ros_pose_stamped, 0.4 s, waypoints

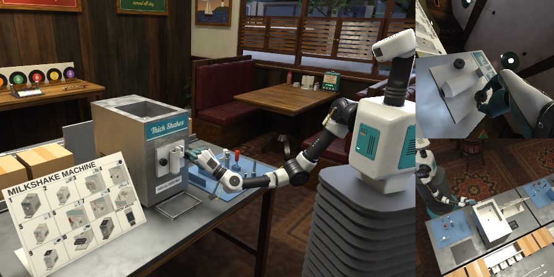R 604 -405 217, 50 -87 -1, 44 24 87, 15, tips 15 25 124, 15 66 126, 7 45 62, -10 43 56, -22 42 51. Base. Camera 901 741 759, -29 -88 -36, -95 30 3
pose: {position: {x: 0.6043, y: -0.4050, z: 0.2167}, orientation: {x: 0.617, y: 0.355, z: -0.002, w: 0.702}}
gripper: {position: 0.0151}
thumb: {thumb_x: 0.0148, thumb_y: 0.0252, thumb_z: 0.1244}
index: {index_x: 0.0148, index_y: 0.0658, index_z: 0.1257}
middle: {middle_x: 0.0069, middle_y: 0.0448, middle_z: 0.0619}
ring: {ring_x: -0.0101, ring_y: 0.0432, ring_z: 0.0556}
little: {little_x: -0.0220, little_y: 0.0417, little_z: 0.0506}
base: {forward: 0.0000, left: 0.0000, turn_left: 0.000}

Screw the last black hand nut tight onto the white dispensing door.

pose: {position: {x: 0.6052, y: -0.4061, z: 0.2184}, orientation: {x: 0.618, y: 0.357, z: -0.003, w: 0.701}}
gripper: {position: 0.0002}
thumb: {thumb_x: 0.0164, thumb_y: 0.0392, thumb_z: 0.1214}
index: {index_x: 0.0169, index_y: 0.0523, index_z: 0.1222}
middle: {middle_x: 0.0068, middle_y: 0.0444, middle_z: 0.0634}
ring: {ring_x: -0.0104, ring_y: 0.0426, ring_z: 0.0557}
little: {little_x: -0.0214, little_y: 0.0417, little_z: 0.0510}
base: {forward: -0.0004, left: -0.0004, turn_left: 0.000}
